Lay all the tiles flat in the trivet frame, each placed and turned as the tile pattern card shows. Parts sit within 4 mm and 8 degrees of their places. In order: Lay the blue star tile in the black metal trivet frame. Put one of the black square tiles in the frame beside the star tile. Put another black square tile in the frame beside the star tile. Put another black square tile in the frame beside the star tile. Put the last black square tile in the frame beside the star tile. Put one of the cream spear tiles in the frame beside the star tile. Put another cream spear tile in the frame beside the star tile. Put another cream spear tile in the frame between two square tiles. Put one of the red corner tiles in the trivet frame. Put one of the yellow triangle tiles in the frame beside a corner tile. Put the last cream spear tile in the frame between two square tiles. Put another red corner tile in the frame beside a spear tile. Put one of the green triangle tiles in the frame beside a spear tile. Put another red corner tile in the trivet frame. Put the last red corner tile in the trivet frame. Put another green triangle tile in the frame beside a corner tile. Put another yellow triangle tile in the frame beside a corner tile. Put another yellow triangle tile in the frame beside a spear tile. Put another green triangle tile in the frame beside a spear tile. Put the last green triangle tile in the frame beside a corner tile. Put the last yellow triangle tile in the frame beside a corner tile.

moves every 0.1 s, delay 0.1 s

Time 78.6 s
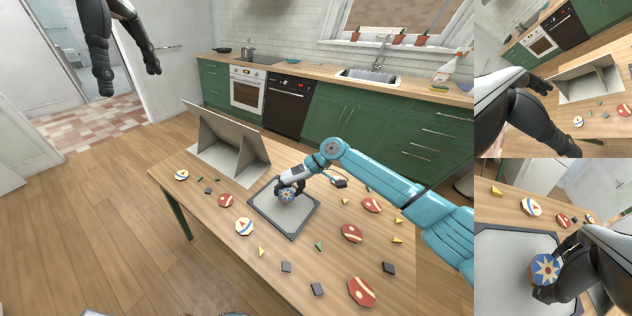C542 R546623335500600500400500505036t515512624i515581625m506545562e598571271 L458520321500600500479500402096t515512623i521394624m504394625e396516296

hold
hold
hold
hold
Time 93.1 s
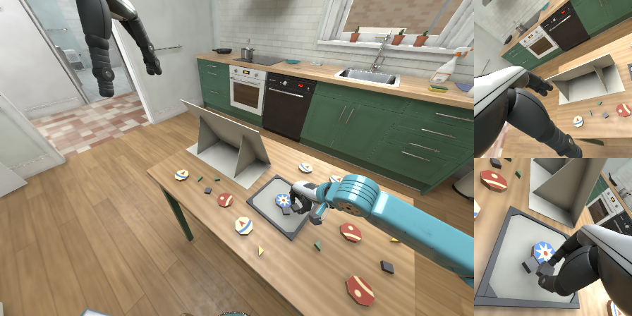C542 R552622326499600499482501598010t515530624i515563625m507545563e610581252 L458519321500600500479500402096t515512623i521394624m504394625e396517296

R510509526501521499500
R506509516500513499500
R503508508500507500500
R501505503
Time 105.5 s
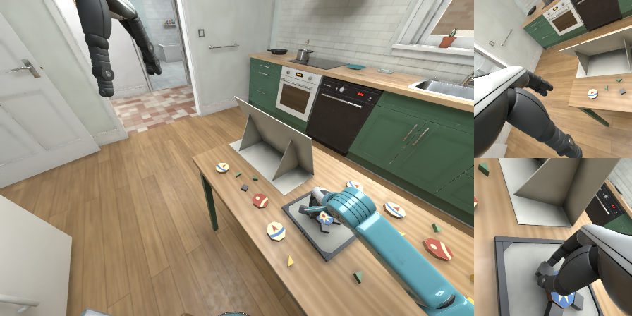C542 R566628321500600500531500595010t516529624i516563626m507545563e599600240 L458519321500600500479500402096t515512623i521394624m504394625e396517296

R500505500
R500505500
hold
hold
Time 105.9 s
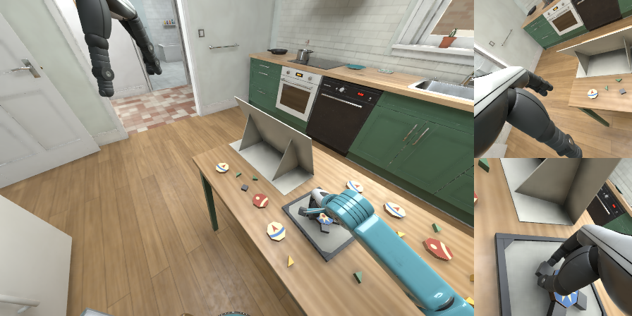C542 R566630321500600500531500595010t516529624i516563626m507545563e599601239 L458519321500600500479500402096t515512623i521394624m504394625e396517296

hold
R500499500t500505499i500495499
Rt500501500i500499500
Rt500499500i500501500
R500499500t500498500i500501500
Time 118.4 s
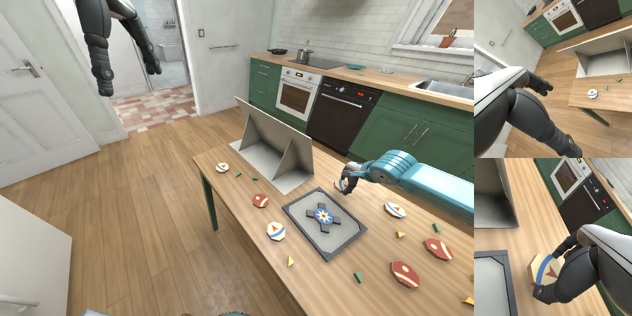C542 R597620341500600500547500588036t515512624i515581625m506545563e619563254 L458519321500600500479500402096t515512623i521394624m504394625e396516297

R447504481500534500500
R449506481500532500500
R455508483499528500500
R465509487499522500500
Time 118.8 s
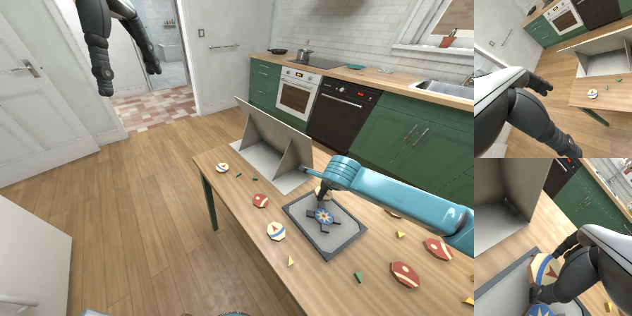C542 R576622333500600501581500558036t515512624i515581625m506545562e606571265 L458519321500600500479500402096t515512623i521394624m504394625e396516296

R477510491499515500500
R487509495499508500500
R494506498499504500500
R498503499
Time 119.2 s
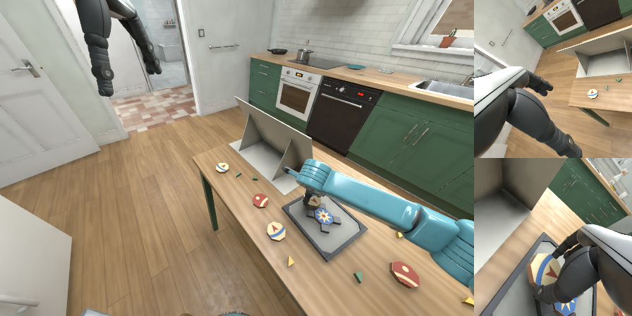C542 R569625331500600500589500545036t515512624i515581625m506545562e599575269 L458519321500600500479500402096t515512623i521394624m504394625e396516296

hold
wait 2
R499501501
R499503501500499500500
R499505500
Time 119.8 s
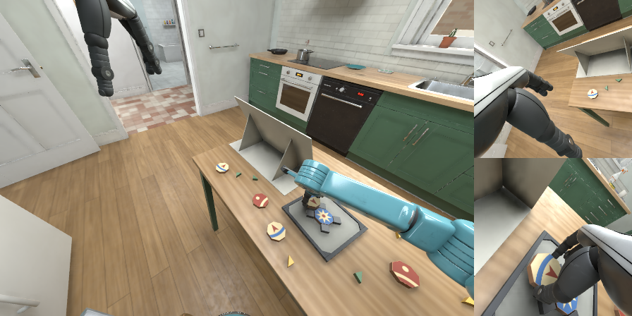C542 R569626331500600500589500545036t515512624i515581625m506545562e599575269 L458519321500600500479500402096t515512623i521394624m504394625e396516296

R500505499
R501505498e502499499
R501505498
R501505499
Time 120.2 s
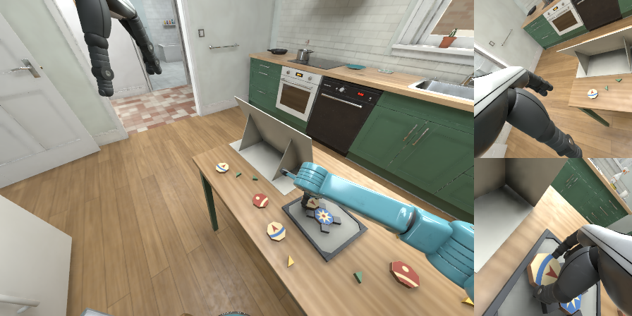C542 R569628330500600500589500546036t515512624i515581625m506545562e599576268 L458519321500600500479500402096t515512623i521394624m504394625e396516296

R500506500
R500504500
hold
R500500500
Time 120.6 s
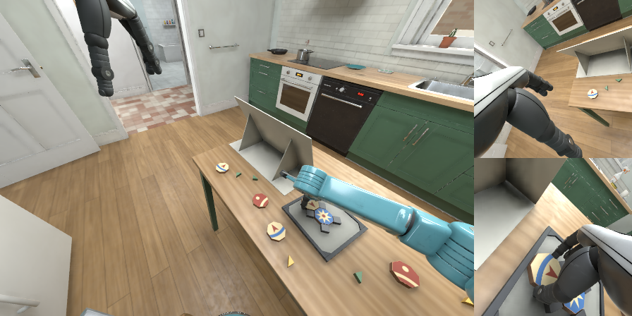C542 R569630330500600500589500546036t515512624i515581625m506545562e599576268 L458519321500600500479500402096t515512623i521394624m504394625e396516296

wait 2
Rt500505500i501495500
R500499500t500499500i500501500
hold
Rt500498500i500501500
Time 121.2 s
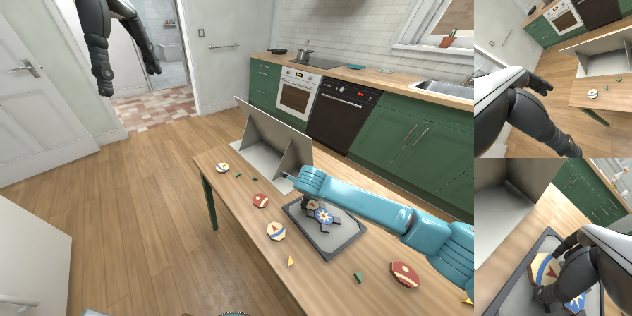C542 R569630330500600500589500546038t515511624i515583625m506545562e599576268 L458519321500600500479500402096t515512623i521394624m504394625e396516296

R500498500t500498500i500502500
R500495500t500497500i500503500
R500489500t500497500i500503500
R500482500t500499500i500501500m500499505
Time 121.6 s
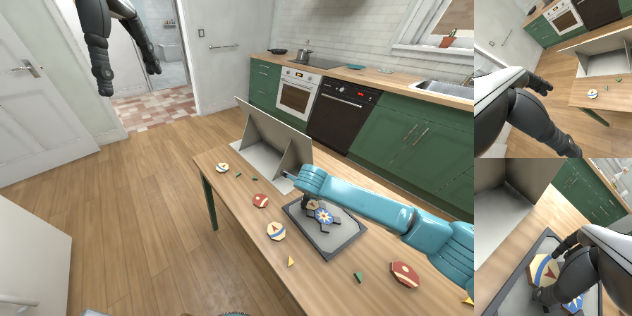C542 R569628330500600500589500546042t515508624i515586625m506545562e599576268 L458519321500600500479500402096t515512623i521394624m504394625e396516296

R495481497t500497500i500503500m500499506
R487485491m500500506
R476490483t500498500m500500506e494498506
R466493477500499500500m500500505e490493511
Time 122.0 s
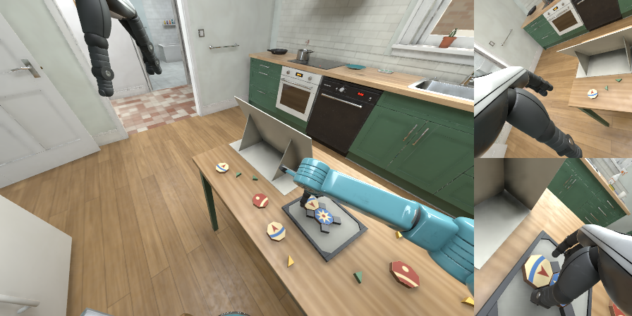C542 R563621327500600500589500546046t515506624i515588625m506544570e598574270 L458519321500600500479500402096t515512623i521394624m504394625e396516296

R460496473m500500504e486487516
R456499471m500500502e480479521
R457503470e476478523
R459506471499499500500e472483521
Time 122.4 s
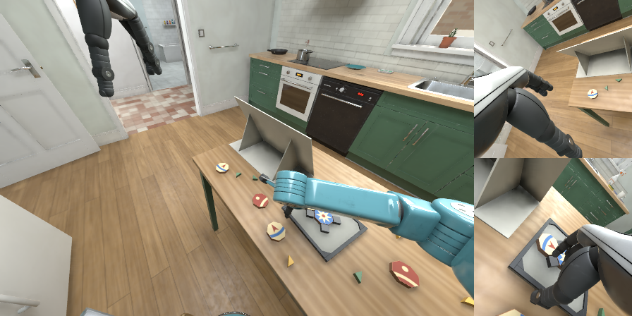C542 R546621315500600501588499547046t515505624i515588625m506544574e591567278 L458519322500600500479500402096t515512623i521394624m504394625e396517297

R465509475e472491516
R473508481e476496510
R482507488e484498506
R490506493e490498504
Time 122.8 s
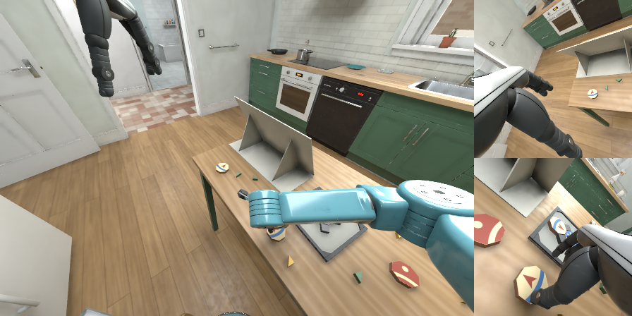C542 R534624307500600500588500548046t515505624i515588625m506544574e581565284 L458519322500600500479500402096t515512623i521394624m504394625e396517297

R496504497e496498503
hold
hold
R500500500
hold
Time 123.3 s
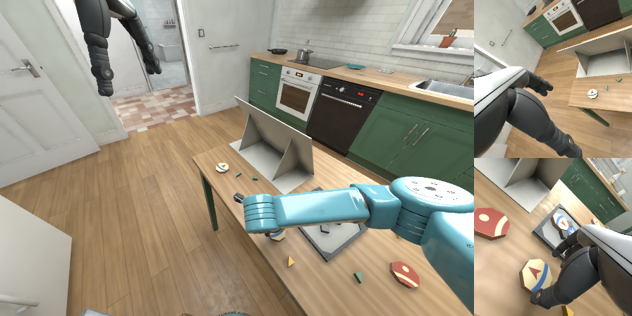C542 R532625306500600500588500548046t515505624i515588625m506544574e580564284 L458519321500600500479500402096t515512623i521394624m504394625e396516297

R500507500
R500516500
R500519500
R500514500i500499500
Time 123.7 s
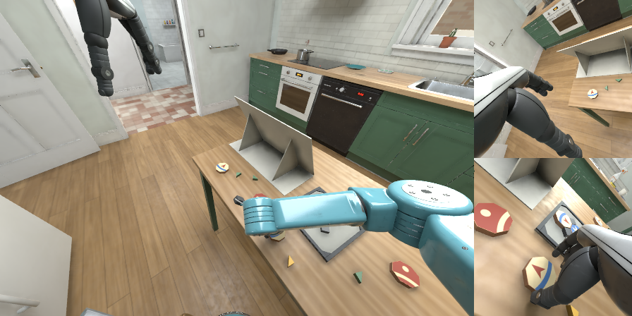C542 R532630306500600500588500548046t515505624i515588625m506544574e579567283 L458519321500600500479500402096t515512623i521394624m504394625e396516296

R500507500t500505500i500495500
R500503500
R500502500i500495500
Rt500504500i500495500
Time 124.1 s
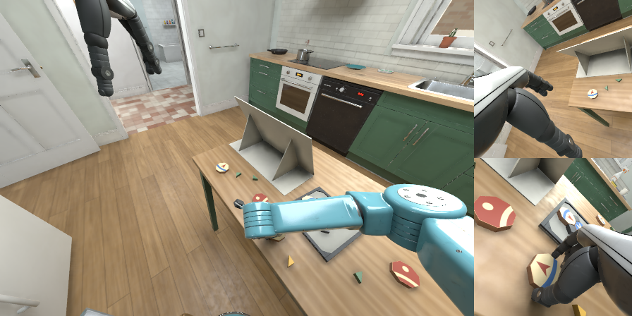C542 R532632306500600500588500548040t515509624i515584625m506544574e579568283 L458519321500600500479500402096t515512623i521394624m504394625e396516296

Rt500504500i500495500
Rt500499500i500499500
Rt501503500i501496500
Rt501508500i501492500m500500497
Rt500511499i501490499
Rm500500497
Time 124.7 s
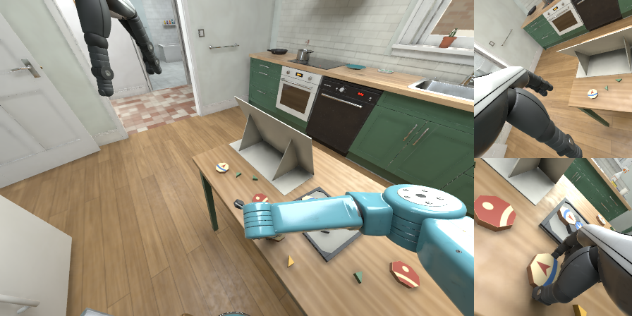C542 R532632306500600500588500548036t515511624i515580626m506544572e579568283 L458519321500600500479500402096t515512623i521394624m504394625e396516296

R500498500t500511499i501489499m500500497
R500495500m500500497
R500489500t501511499m500500497
R500483500m500500497e501485504
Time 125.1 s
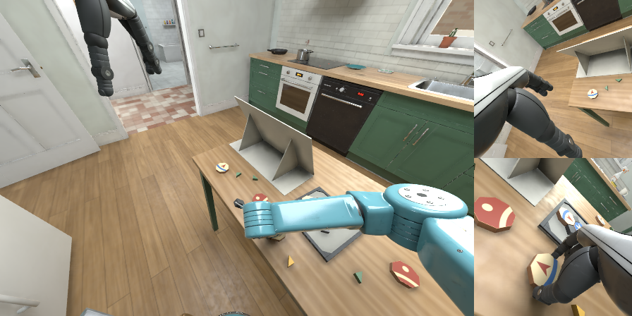C542 R532630306500600500588500548036t515512624i515580625m506544568e579567283 L458519321500600500479500402096t515512623i521394624m504394625e396516296

R506480503500495500500e509478504
R516481506500487500500m500500497e523475499
R530485510500477500500e541473490
R542487514500468500500e558468478
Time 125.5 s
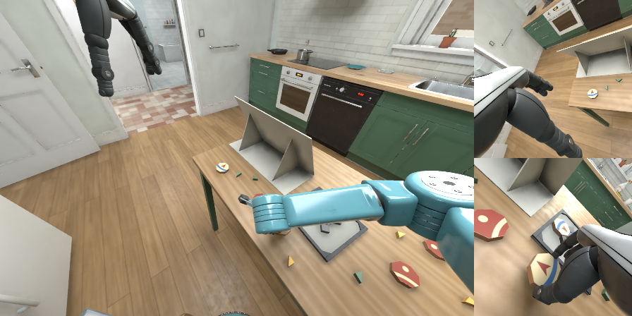C542 R539623308500600500578500563036t515512624i515580625m506544565e589557282 L458519321500600500479500402096t515512623i521394624m504394625e396517296

R550491517499462500500m500501498e568466464
R554494518499458500500e569470450
R556497519500456500500e563476440
R556500519500456501500e550483439
